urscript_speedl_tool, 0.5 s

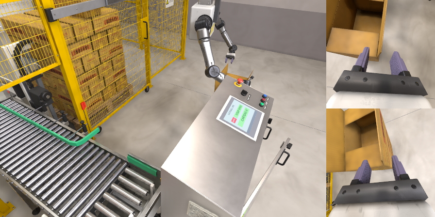R 767 1036 1613, 29 64 72, 84 19 -51, 54. L 765 1034 2166, -33 64 -69, -85 11 51, 54. Base. Camera 1913, 0 62 78, 100 0 0

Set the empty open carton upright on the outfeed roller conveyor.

speedl(in_tool([-0.002, 0.001, 0.099, 0.01, 0.00, 0.00]), a=5) # right
rq_move(218) # right
speedl(in_tool([-0.001, -0.004, 0.100, 0.00, 0.00, -0.01]), a=5) # left
rq_move(218) # left
set_base([0.000, 0.000, 0.000])
